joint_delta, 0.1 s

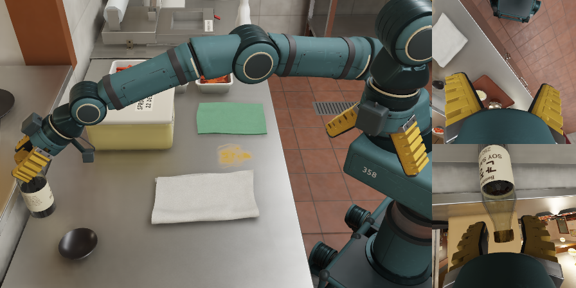R joints 23 62 -21 36 2 21 -1, 779 -621 157, 67 -41 -61, 52 85 0, 54. L joints -38 26 -1 93 -16 74 43, 463 -46 335, 0 0 -100, 0 100 0, 87. Torso joints 111. Camera 965 105 752, -55 -52 -65, -69 73 0

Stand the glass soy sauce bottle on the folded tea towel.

R501503501495500500500499 L500500500500500500500501
